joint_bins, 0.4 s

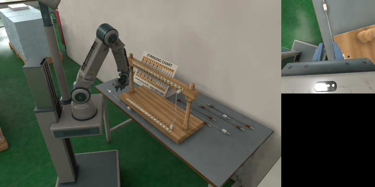R joints -5 25 31 138 47 22 59, 290 276 130, -21 43 -88, 93 36 -5, 26. Torso joints 476. Base. Camera 285 -1073 977, 11 83 -55, 99 -13 0

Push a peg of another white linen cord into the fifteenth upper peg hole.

73 142 125 113 125 105 158 60 128 128 128 128
